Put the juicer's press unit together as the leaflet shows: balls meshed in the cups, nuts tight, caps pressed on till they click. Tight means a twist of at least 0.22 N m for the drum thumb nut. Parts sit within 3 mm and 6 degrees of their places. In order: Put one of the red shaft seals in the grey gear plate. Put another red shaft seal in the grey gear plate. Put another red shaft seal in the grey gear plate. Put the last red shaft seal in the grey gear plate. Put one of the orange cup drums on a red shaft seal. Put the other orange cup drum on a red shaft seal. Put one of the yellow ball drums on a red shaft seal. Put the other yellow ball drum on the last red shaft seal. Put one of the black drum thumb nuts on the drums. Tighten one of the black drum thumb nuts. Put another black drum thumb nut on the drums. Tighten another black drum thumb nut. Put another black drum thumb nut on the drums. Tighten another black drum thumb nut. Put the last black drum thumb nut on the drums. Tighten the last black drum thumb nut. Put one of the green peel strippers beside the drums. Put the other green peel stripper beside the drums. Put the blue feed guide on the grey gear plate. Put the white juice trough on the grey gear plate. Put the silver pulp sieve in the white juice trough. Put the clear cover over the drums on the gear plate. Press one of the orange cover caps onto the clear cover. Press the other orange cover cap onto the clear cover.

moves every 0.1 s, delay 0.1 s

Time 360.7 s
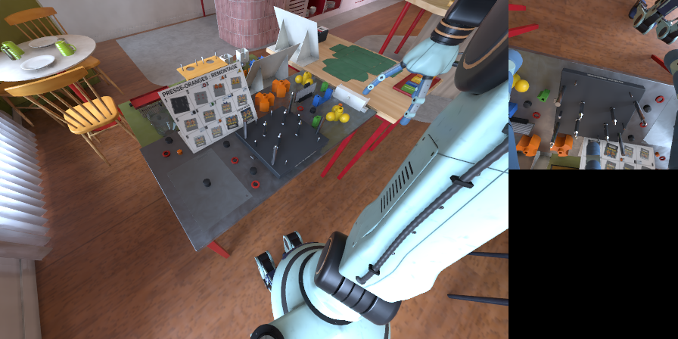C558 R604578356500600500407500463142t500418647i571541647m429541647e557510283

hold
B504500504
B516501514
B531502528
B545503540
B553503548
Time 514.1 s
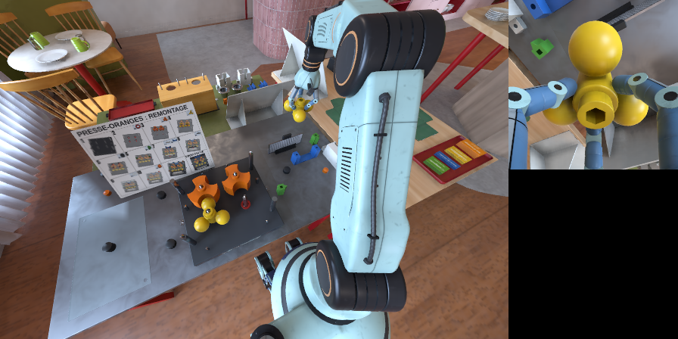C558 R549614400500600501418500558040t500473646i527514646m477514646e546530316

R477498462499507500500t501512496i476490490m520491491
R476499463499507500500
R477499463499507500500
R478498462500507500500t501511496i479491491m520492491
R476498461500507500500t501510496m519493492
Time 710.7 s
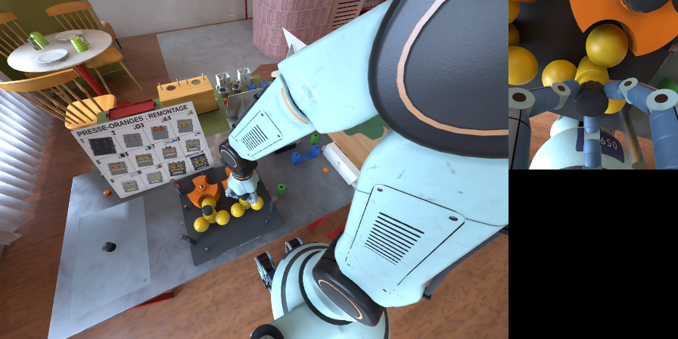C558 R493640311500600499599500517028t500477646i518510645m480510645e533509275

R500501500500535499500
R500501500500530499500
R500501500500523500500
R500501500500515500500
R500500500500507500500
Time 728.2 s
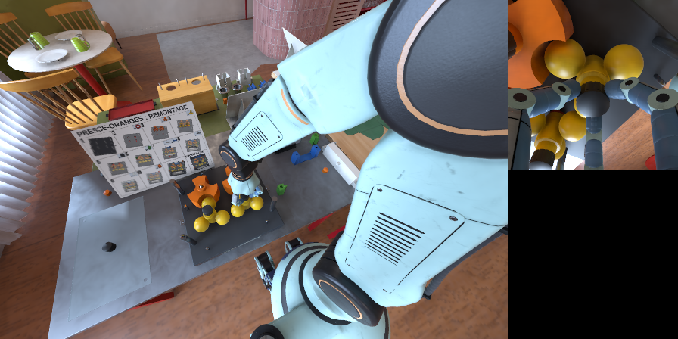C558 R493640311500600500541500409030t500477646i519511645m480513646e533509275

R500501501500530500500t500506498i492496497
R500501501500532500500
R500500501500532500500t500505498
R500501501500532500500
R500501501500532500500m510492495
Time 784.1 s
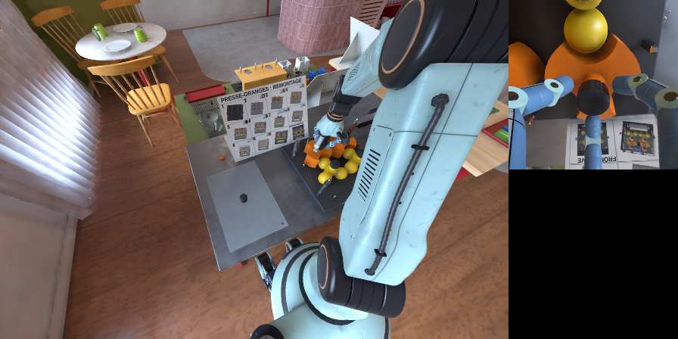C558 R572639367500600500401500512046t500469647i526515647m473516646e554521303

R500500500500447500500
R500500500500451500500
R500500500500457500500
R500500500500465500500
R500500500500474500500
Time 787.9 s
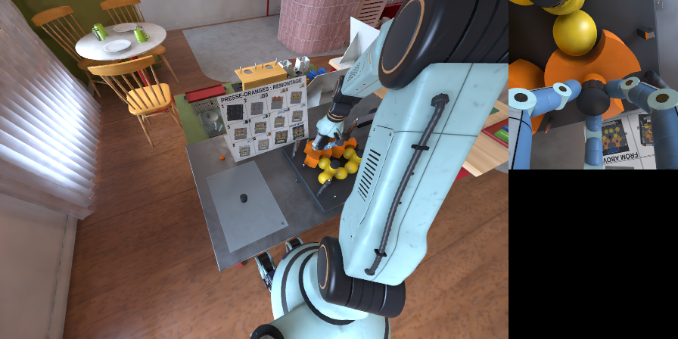C558 R572639367500600500414500551028t500478646i519511646m482511647e554521303

R500501499500541500500
R500501499500541500500
R500501499500540500500
R500501499500540500500
R500501499500541501500m511490494
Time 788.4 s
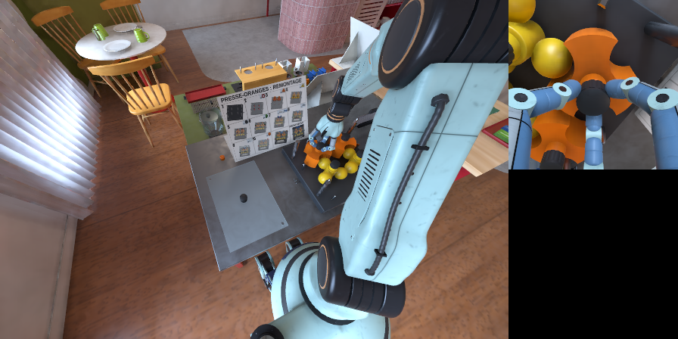C558 R572639367500600500474500597028t500478646i519511646m482511647e553521303

R500501499500541501500
R500501500499541500500
R500501500499541500500
R500501499500540500500
R500501499500541500500
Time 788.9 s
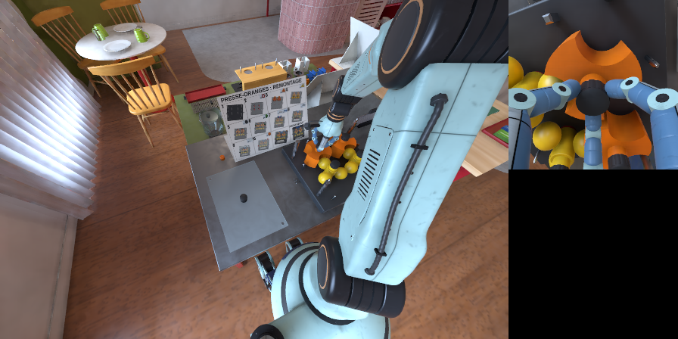C558 R572640367500600500549500587028t500477646i519511645m482511647e554521304

R500501499500541500500
R500501499500541500500
R500501500500541500500
R500501500500542500500
R499501500500541500500
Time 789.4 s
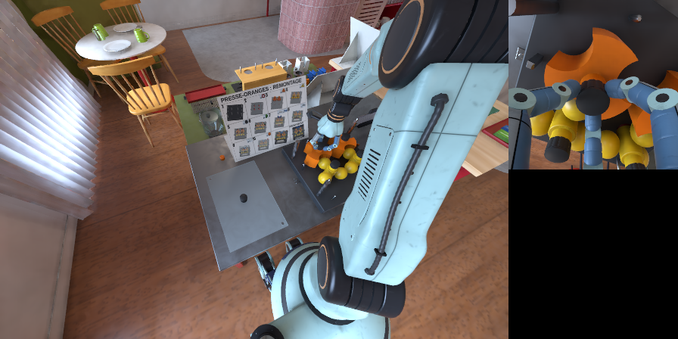C558 R573640367500600500596500528028t500477646i519511645m482510647e554521304

R499500500500541500500i490497496
R500501500500542500500
R500501500500541500500
R500500500500541500500
R500501500500541499500
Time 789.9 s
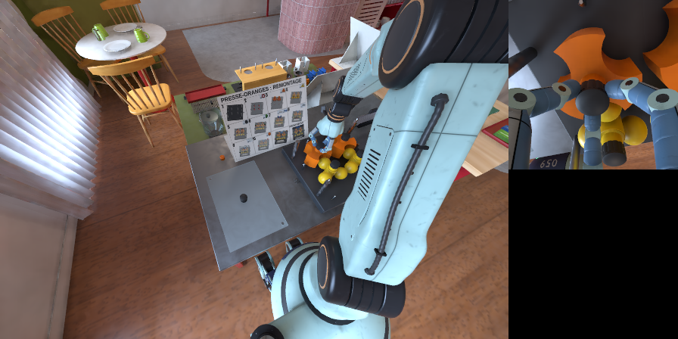C558 R573640367499600500588500452028t500477646i519511645m481510647e554521304

R500501500500541499500
R500500500500541500500
R500501501500538500500
R500501501500533500500
R500500500500527500500i492496497
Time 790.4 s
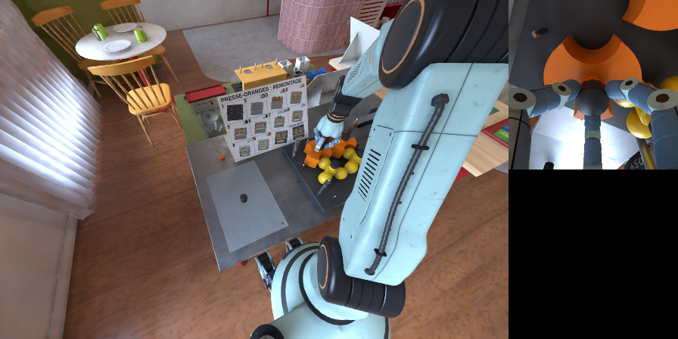C558 R572640367500600500531500405028t500477646i519511645m481510647e554521304

R500501500500520500500
R500501501500513499500t500505498i494497498m509493495
hold
Rt500506498i493496497m510492495
Rt500507497i492495496m512491494
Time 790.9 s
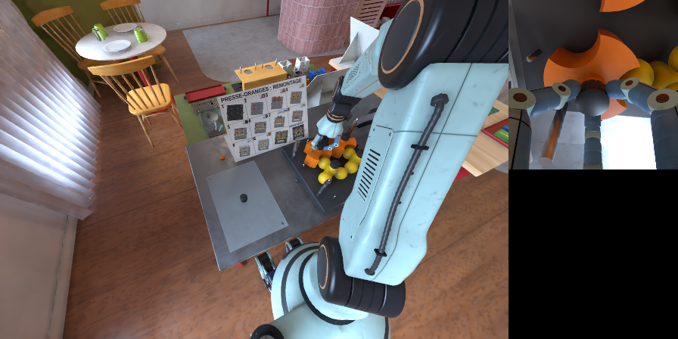C558 R572640367501600500498500400028t500477646i519511645m481510646e554521304

R500500500t500507498i492496497m511492495
Rt500503499i497498499m505496498
Rt500499500i500501500m499500500
Rt500497500i502502500m498501500
Rt500496500i504502500m496502500
Rt500493500i507504500m493505500
Rt500495500i505503501
Rm496503500
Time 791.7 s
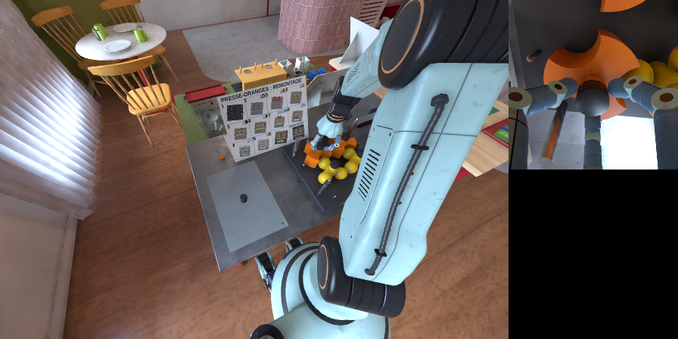C558 R572640367501600500499500400038t500472646i523513646m477512647e553521303

Ri502501501
hold
R501499500
R501499500500494500500
R500500500500485500500
R500500500500474501500
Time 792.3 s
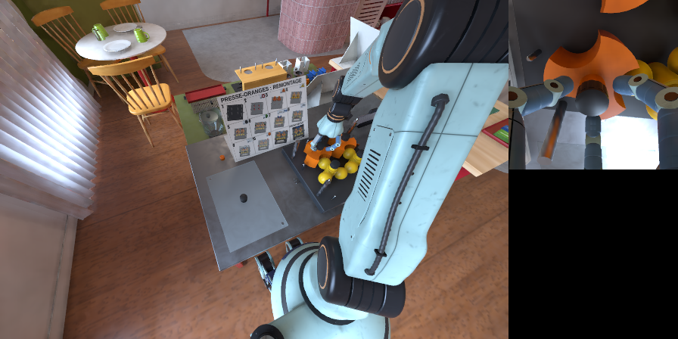C558 R573639367501600500502500400046t500469646i527516647m473515647e554521303

R500500500500466501500
R500500500500458500500
R500500500500452500500
R500500500500448500500
R500500500500448500500
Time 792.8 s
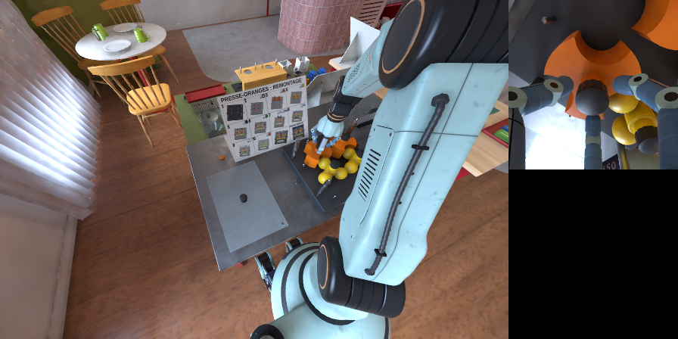C558 R572639367500600500566500425046t500469646i527516647m473515647e554521303

R499500500500448500500
R500500500500447500500
R500500500500447500500
R500500500500447501500
R500500500500447501500
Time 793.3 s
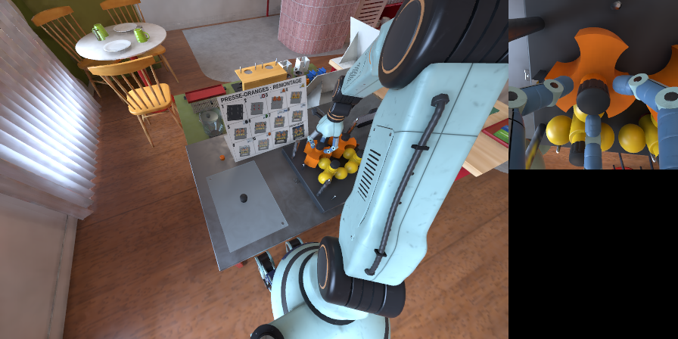C558 R572639367500600500599500514046t500469646i527515647m473515647e554521303

R500500500500447500500
R500500500500447500500
R500500500500447500500
R500500500500447500500
R500500501500448500500
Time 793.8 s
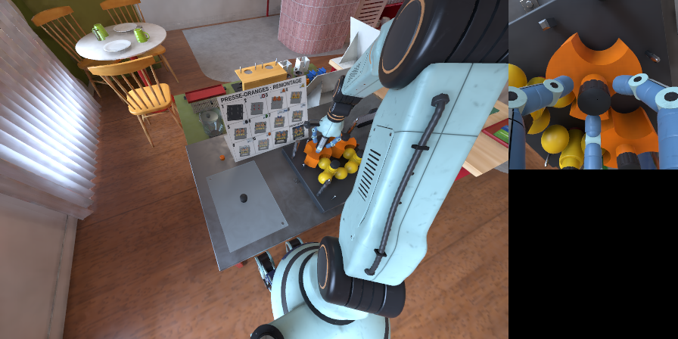C558 R572639367500600500541500591046t500469646i527515647m473515647e554521303

R500500501500448500500
R500500500500448500500
R500500499500448500500
R500500500500447500500
R500500500500447500500
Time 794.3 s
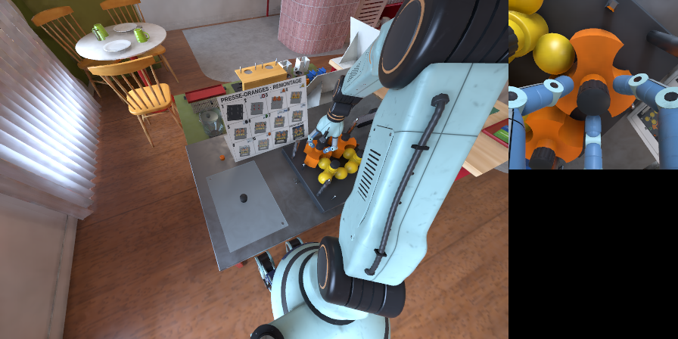C558 R572639367500600500447500585046t500469646i527515647m473515647e554521303

R500500500500447500500
R500500500500447500500
R500500500500448500500
R500500500500447500500
R500500500500447500500
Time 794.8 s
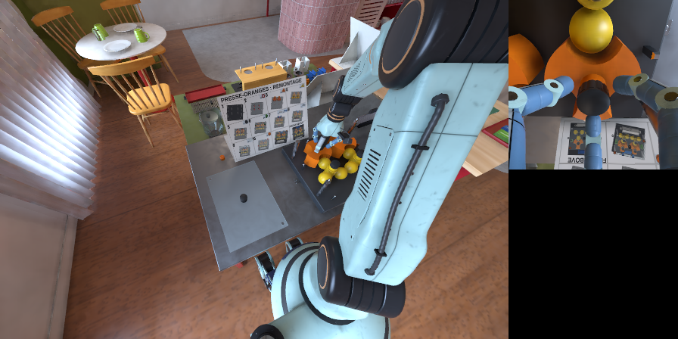C558 R572639367500600500400500501046t500469646i527515647m473515647e554521303

R500500500500452500500
R500500500500457500500
R500500500501465500500
R500500500501473500500
R500500500500485500500
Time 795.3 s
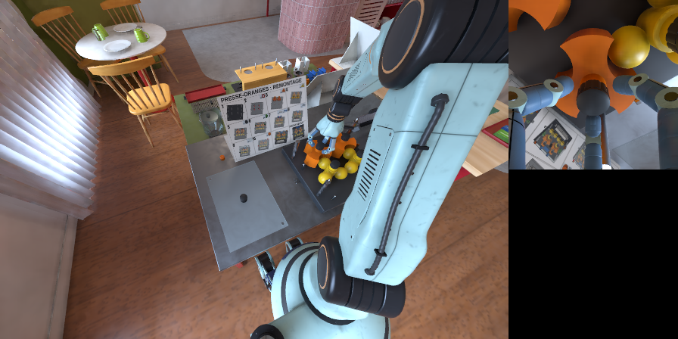C558 R572639367500600500434500425046t500469646i527516647m473515647e554521303

hold
R500500500500499500500
Rt500501501i498499500m502499500
Rt500509501i495497500m505497500
Rt500507500
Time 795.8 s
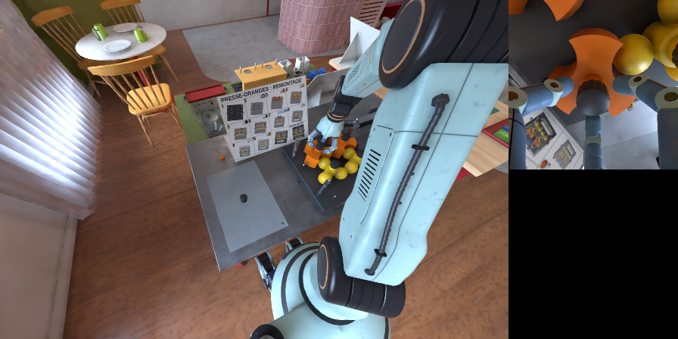C558 R572639367500600500445500417044t500470647i526515647m474515647e554520303

Rt500506500i495497500m505497500
Rt500503500i495497500m505497500
Rt500504499i496498499m504498499
Rt500507497i494496497m507496497
Rt500508497i493496496m508496496
Rt500509497i491495496m509495496
hold
